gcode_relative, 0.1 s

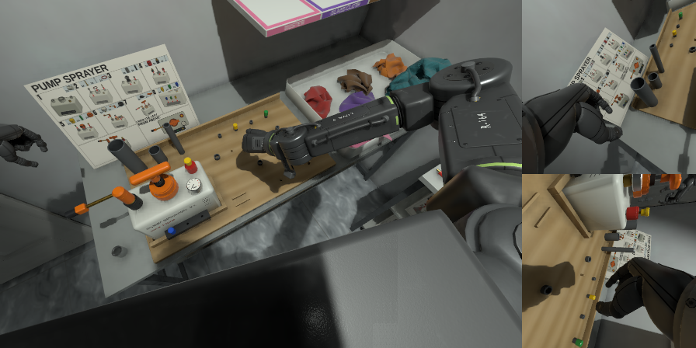R 498 -101 158, 66 -17 -74, 25 97 -1, 17, tips 12 19 104, 13 60 105, 6 36 62, -8 33 55, -18 33 49. L 513 412 272, 0 0 -100, -95 31 0, 16, tips 13 -19 105, 13 -60 105, 5 -36 62, -8 -34 55, -18 -32 50. Base. Head -15 61. Camera 116 -16 681, 46 -13 -88, -26 -97 0

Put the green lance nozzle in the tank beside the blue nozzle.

T1 G91 G1 X21.9 Y-12.1 Z-5.4 A-0.1 B-0.3 C-2.1 S17.2
